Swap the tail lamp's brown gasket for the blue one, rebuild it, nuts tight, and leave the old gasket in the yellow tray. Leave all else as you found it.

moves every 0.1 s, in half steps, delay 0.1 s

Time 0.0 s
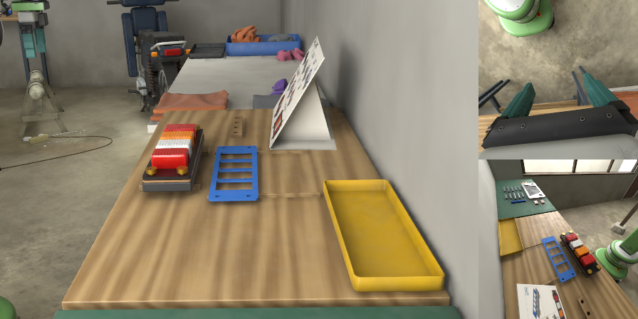C521 R340574684500600500496500600094e266551686

hold
R500494500
R500480500e500480500
R500462500e500464500
R500454500e500454500
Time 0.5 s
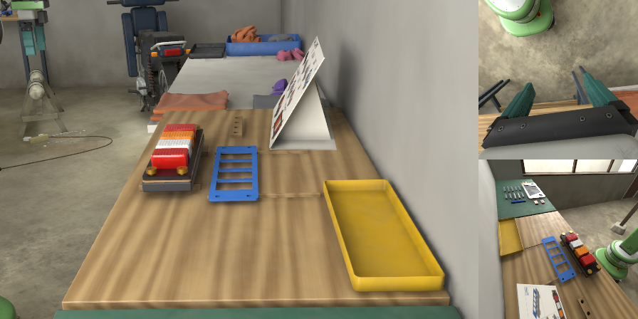C521 R340569684500600500496500600094e266547686

R500458500e500458500
R500468500e499466498
R498484500
hold
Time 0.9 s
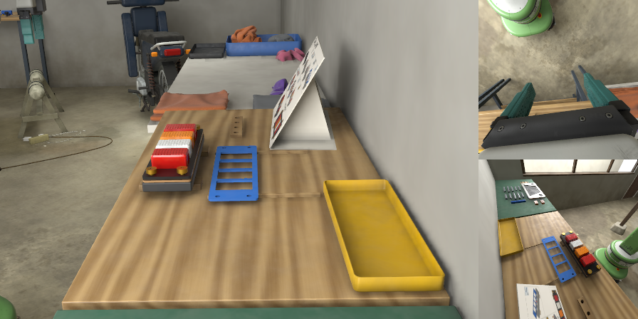C521 R340562685500600500496500600094e266540686

hold
hold
hold
hold
B503497499
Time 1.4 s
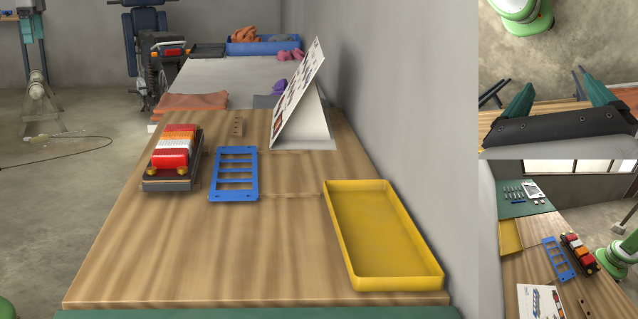C521 R340563684500600500496500600094e266540685

B508492497
B513486494
B518480492
B524475490
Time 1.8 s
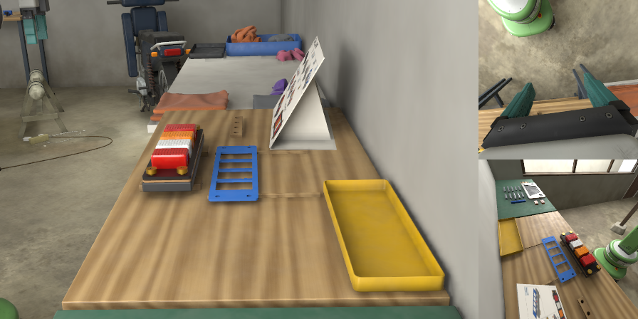C521 R347563677500600500497500600094e273540679

B529470488
B532465486
R500498498 B536460485
B539457484
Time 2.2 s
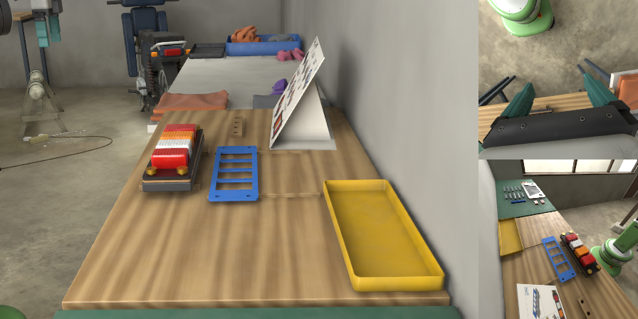C521 R364563658500600500502500600094e290540663

B542455482
B544453481
B544451481
B545451481
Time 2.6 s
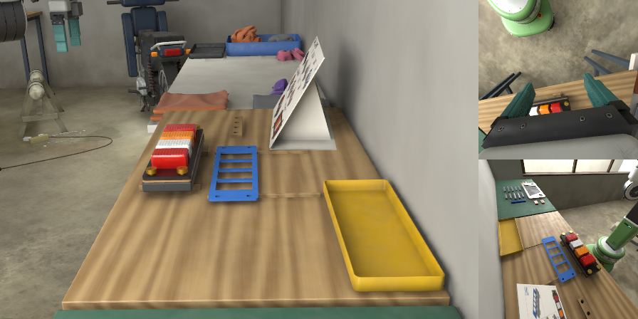C521 R386563631500600500507500600094e313540640

B545451481
B544452481
B542454482
B539457483
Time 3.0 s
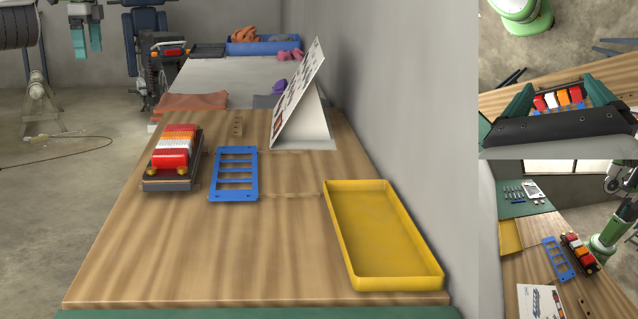C521 R407563602500600500513500599094e334540616

B537461484
B533464486
B529469488
B525474490
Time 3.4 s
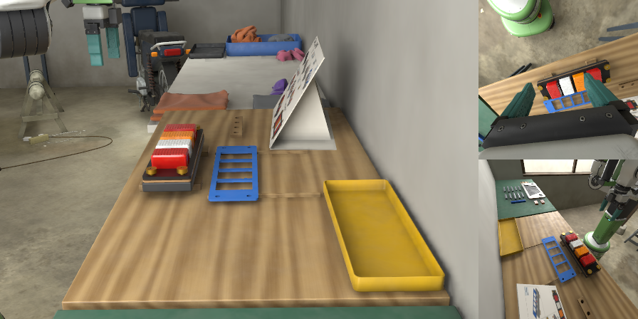C521 R421562579500600501517499598094e349540596

B519479492
B514485494
B509491496
hold
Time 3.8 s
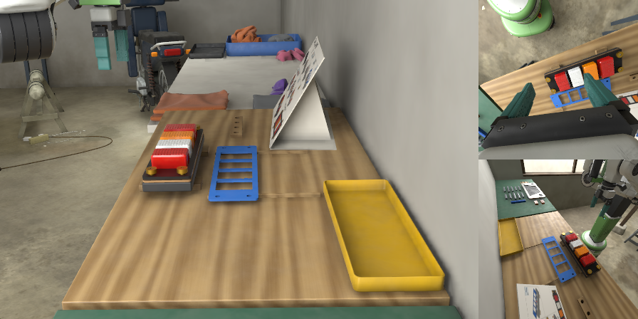C521 R428563569500600501519499598094e356540588

hold
hold
hold
hold
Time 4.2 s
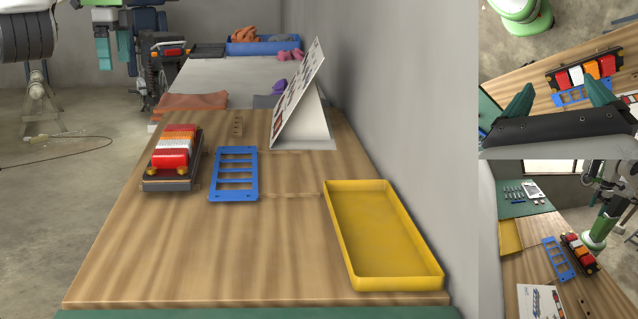C521 R428563569500600501519500598094e356540587

R500504500500508500460e497494497
R505528497500546500460e480482491
R507556496500586500460e467458484
R512584495500606500460e467450482
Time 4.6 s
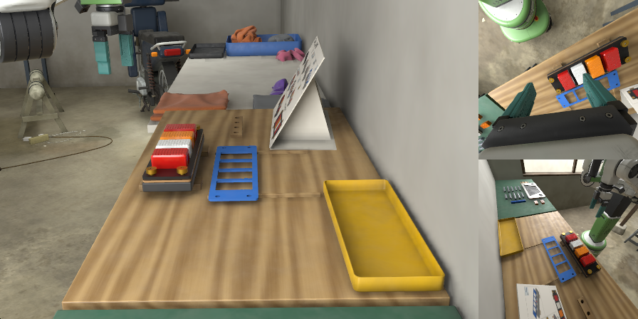C521 R429569568499600500549500587081e352536586

R514598491500612500460
R519606488500612498461e512536503
R528604484499612498500e524548510
R538594478500612498500e543550518
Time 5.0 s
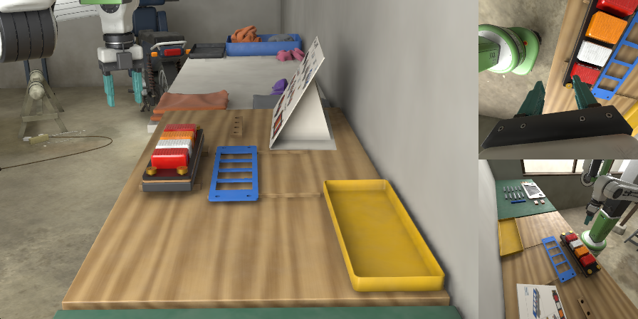C521 R433590566499600500597501524045e353539586

R556582470500612498500e569548531
R573554462500612498500e599520540
R587530453500612498500e623508544
R594518450500612498500e637504537
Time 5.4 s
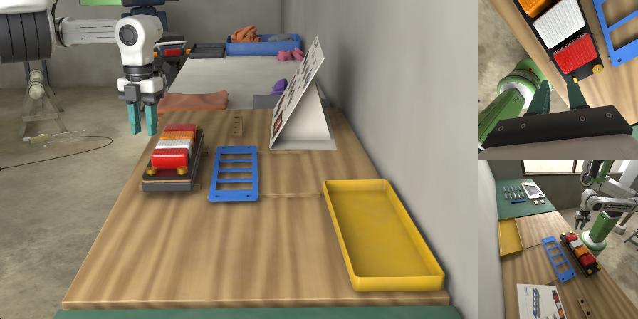C521 R447603559500600500583500445033e373546594

R592516450500610500500e635502528
R580516457500610500500e617494517
R561514467500604498500
R533508481499566498500
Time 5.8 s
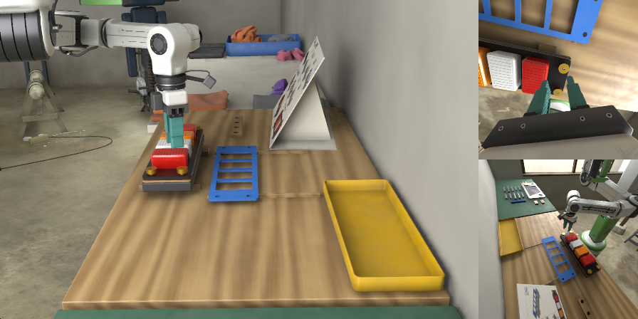C521 R464607549499600500519500402033e398545598

hold
R502498500500504500500
hold
R500500500
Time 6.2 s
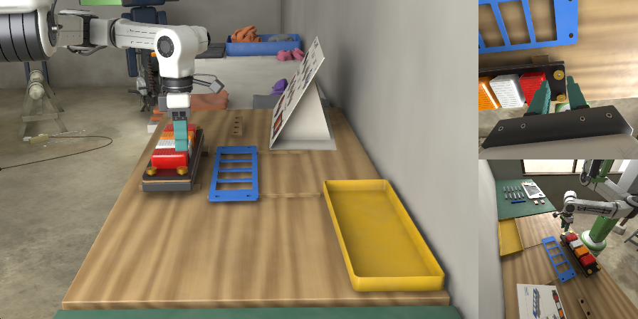C521 R466607549499600500507500400033e400545598

R498512500500504498500
R496530499500516498500
R496546499500524500500
R498554500500528500500
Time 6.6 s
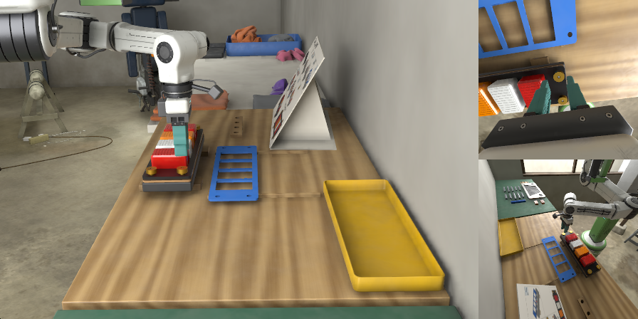C521 R465613549500600500498500400033e399548598

R500548500500528500500
R498536500500528500500
R500522498500522500466
R500510500
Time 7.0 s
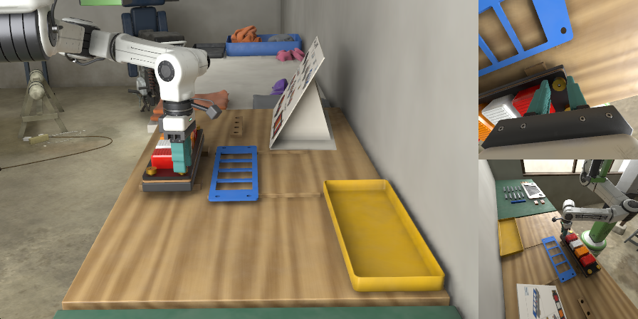C521 R465621548500600500478500402033e400551597

R500502500
hold
hold
hold
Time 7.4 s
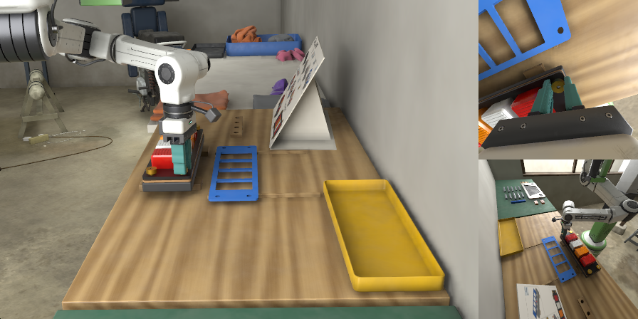C521 R465621548500600500477500403024e400551597

R500498502500474500500
R500498502500426500500
R500498502500390500500
R500498502500378500500
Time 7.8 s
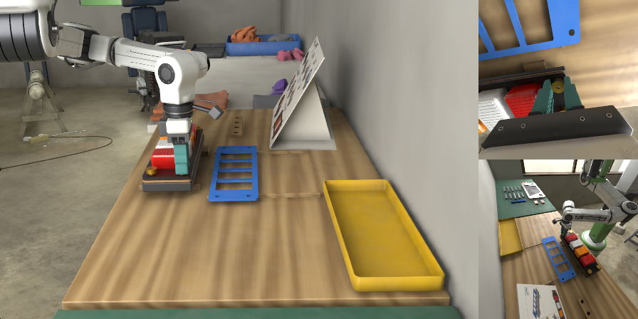C521 R465621548500600500523500403024e398556596

R500498500500378500500
R500498500500378500500
R500498500500378500500
R500498500498380500500
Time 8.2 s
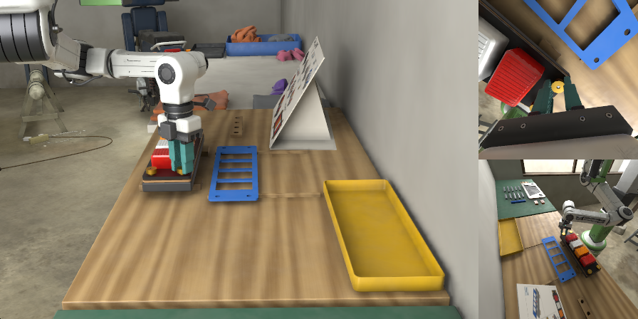C521 R465621549500600500594500467024e396566593

R500498500498380500500
R502500500500378500500
R502500499500378500500
R502500499500378500500
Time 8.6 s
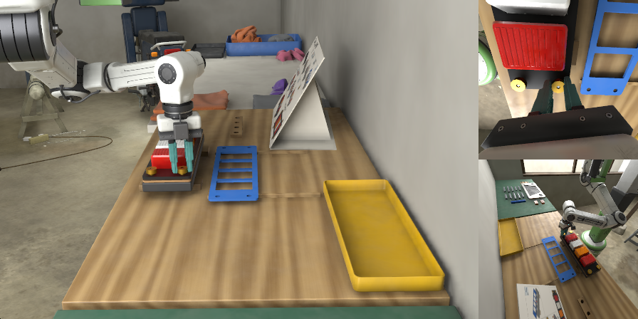C521 R465621549500600500591500542024e394577588

R502500499498378500500
R504500499498378500500
R504500501500378500500
R504500501500378500500e503550462
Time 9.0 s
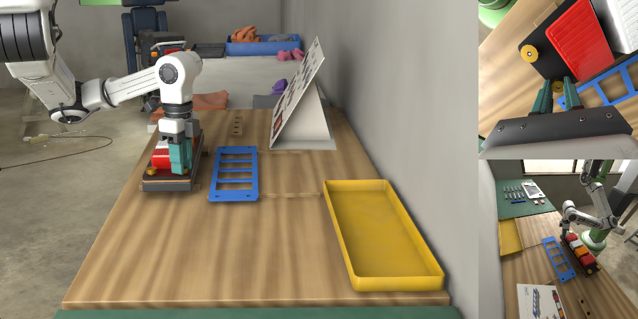C521 R465621548499600500524500597024e394590580

R504500501500378498500e501526478
R504500501500378498500e499508494
R503500503500378498500e500500500
R503500503500378500500e500498500
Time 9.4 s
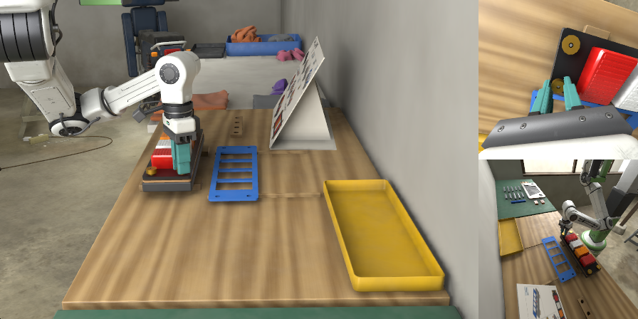C521 R465621548500600500440500580024e394593577

R503500503500378500500e500498500
R503500503500378500500e500498502
R503500503502378500500e501498502
R503500505502378500500e501498502
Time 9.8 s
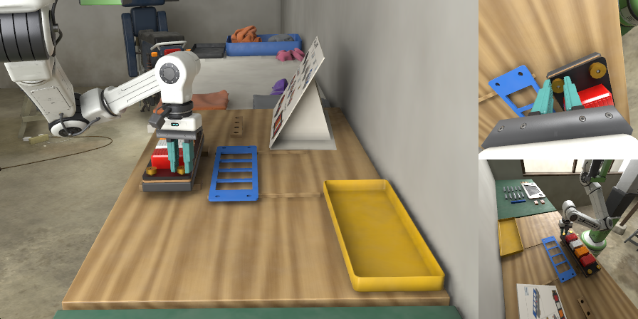C521 R465621548500600499400500503024e394593577

R503500505502404500514e500498502
R501500504500452500508
hold
hold
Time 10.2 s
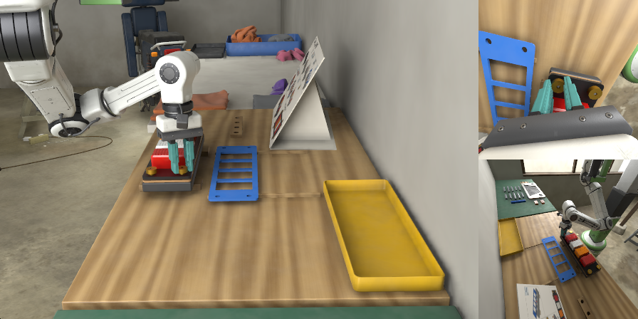C521 R465621548500600499408500461024e393594576

R501500504502500500500
hold
R500500498500528500500
R500500498500576500500e500458535
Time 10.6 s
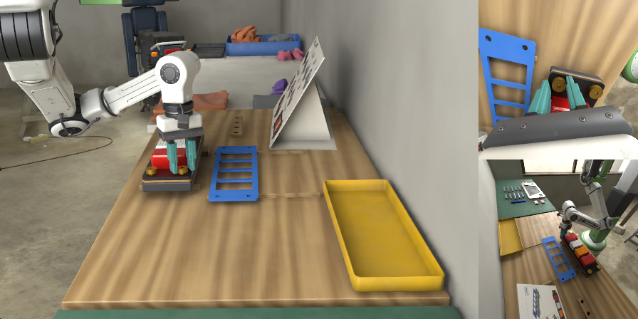C521 R465621549500600500403500474032e393593577

R500500500502610500500
R500498500500620498500
R500498500499620498500
R498498500500622500500e504438536
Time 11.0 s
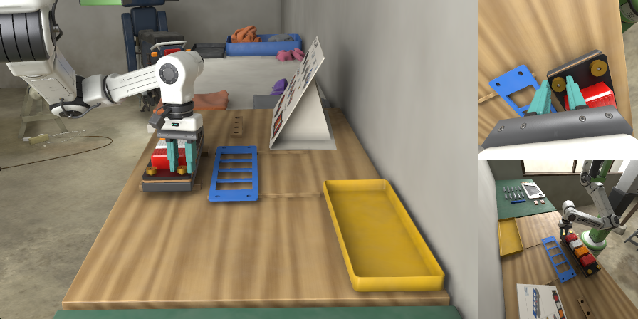C521 R465621549501600500412501548032e393581586

R498500500500622500500
R500500500500622500500
R500498500500620498500e509442525
R500498500500620498500
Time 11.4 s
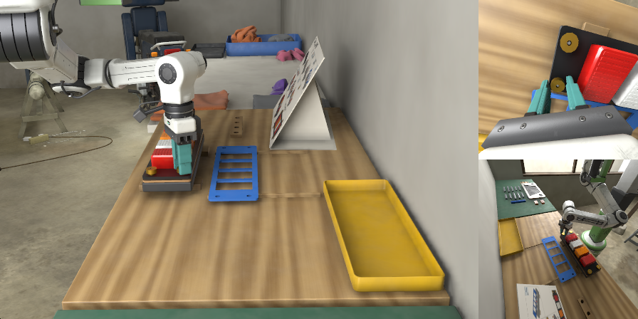C521 R465621549500600500482500598032e395568592

R500498500500622500500
R500500498500622500500
R500500500500622500500
R500498500500622498500e511450513
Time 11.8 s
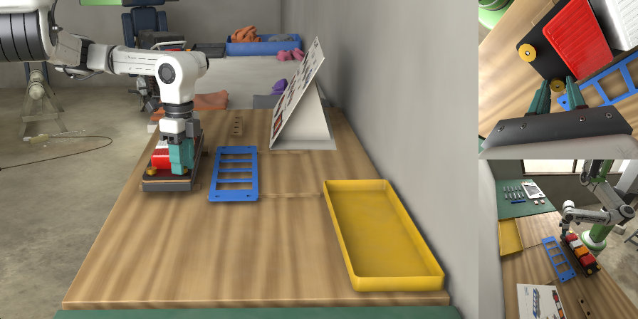C521 R465621548500600500565500576032e398558596

R500500500500622498500
R500500500500622500500
R500500500500620500500
R500498500500620498500
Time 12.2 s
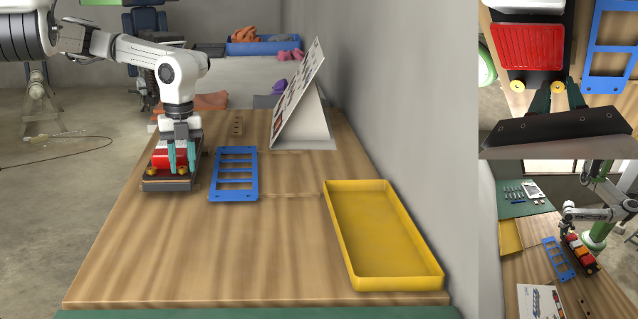C521 R465621549500600500600500497032e401548598

R500498500500622498500
R500498500500622500500e518456504
R500500500500622500500
R498500500500622500500
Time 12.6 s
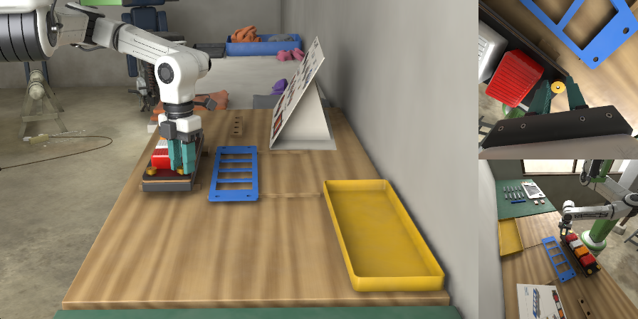C521 R465621549500600500551500414032e404539599

R498500500500622498500
R500498500500622498500
R500498500500594500468
R500500500500548500500
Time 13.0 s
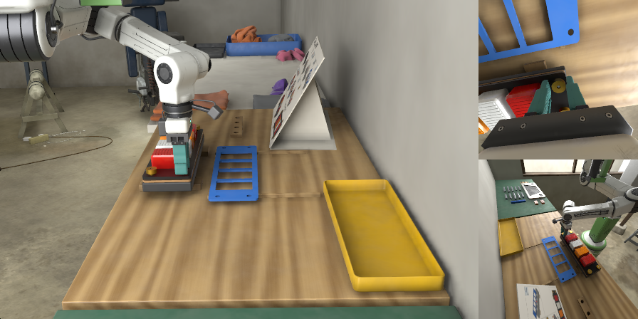C521 R465621549500600500483500401032e406533599

R500500500
hold
hold
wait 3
R500500502500450500500e496504501
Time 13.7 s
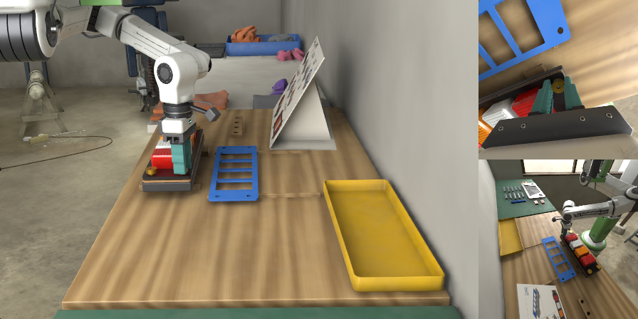C521 R465621548500600500477500403025e406533599

R500500502500400502500
R500500502500378502500
R500500502500376502500
R500500500500378500500
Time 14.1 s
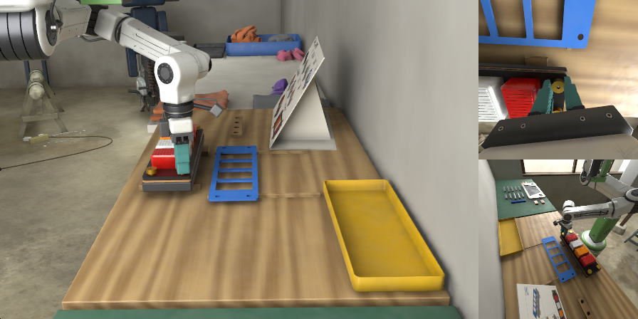C521 R465621548500600500543500410025e404539599

R500500500500378500500
R500500500500378500500
R500500500500378500500
R502500500498378500500e485538494
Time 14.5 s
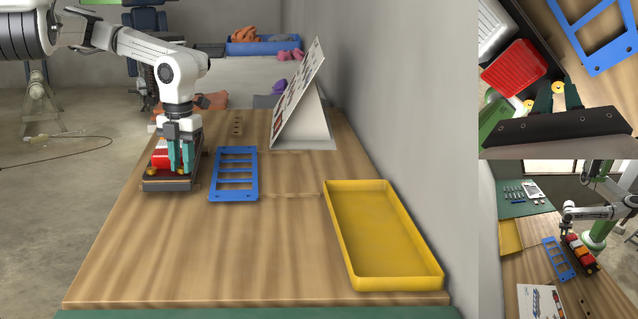C521 R465621549500600500597500477025e400547598

R502500500498378500500
R502500499500378500500
R502500499500378502500
R502500499498378500500
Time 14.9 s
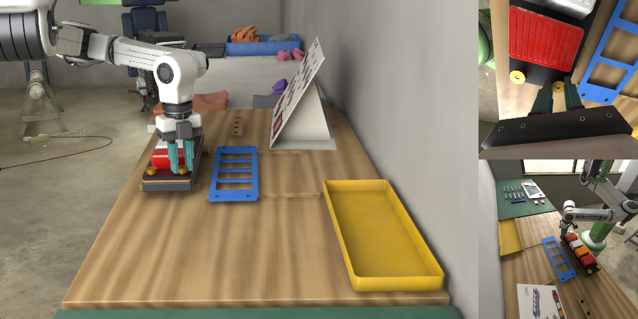C521 R465621549500600500579500562025e398556596

R504500501498378500500
R504500501498380500500e492546484
R504500501498378500500
R504500501498378500500
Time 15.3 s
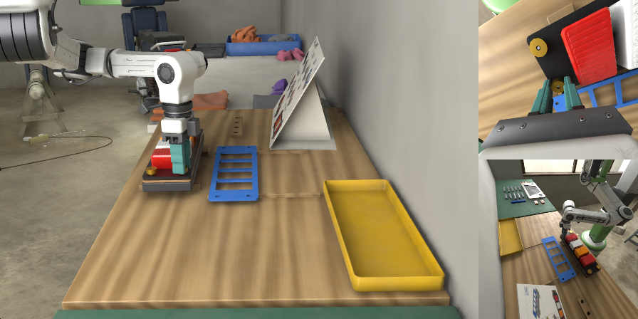C521 R465621548500600500503500600025e395566593

R504500501500378500500
R504500501500378500500
R503500503500378498500e492554471
R503500503500378498500
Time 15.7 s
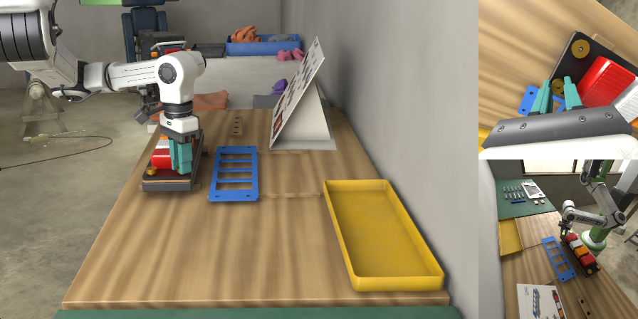C521 R465621548499600500424500565025e394578587

R503500503500378500500
R503500503500378500500e499560461
R503500505500386500514
R501500504500428500507
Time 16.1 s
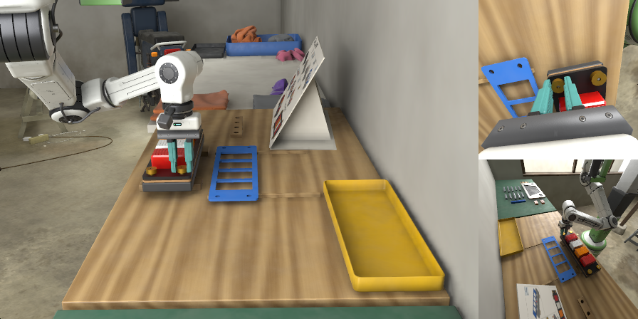C521 R465621548500600499402500482025e394591579

R501500504502472500500
hold
hold
hold
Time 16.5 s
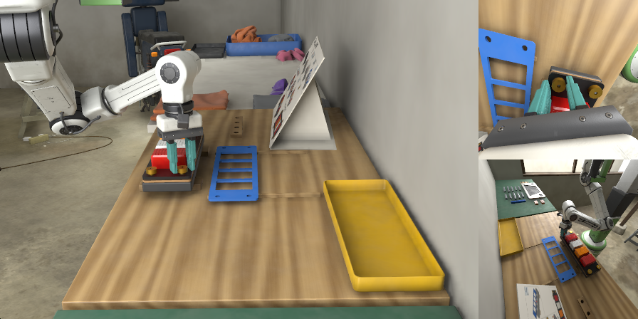C521 R465621549500600500408500461038e394592578

R500500498
hold
R500500500500508500500
R500500500500550498500
